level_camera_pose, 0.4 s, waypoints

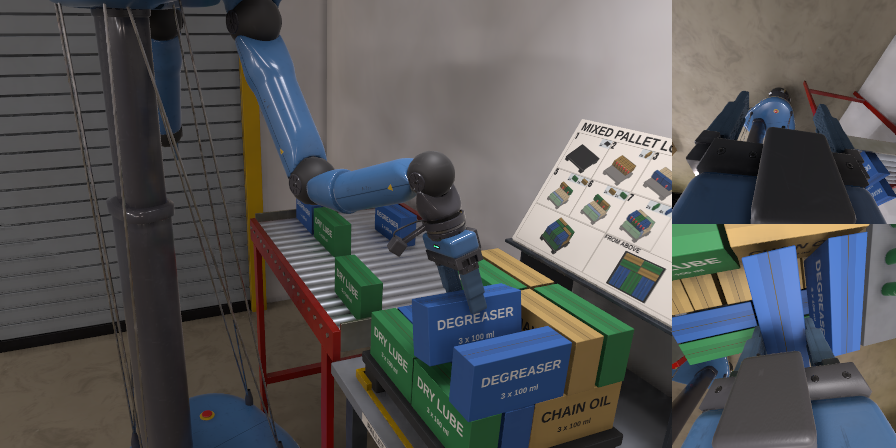R 222 451 871, 31 95 -9, 35 -20 -91, 55. L -630 494 2052, 0 100 0, 93 0 38, 94. Base. Camera 687, 0 34 94, 100 -1 0
R556613468531595491535480409055 L343624763500600500593500538094 B500500500

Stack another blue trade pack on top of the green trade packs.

R561617463531595491535480409045
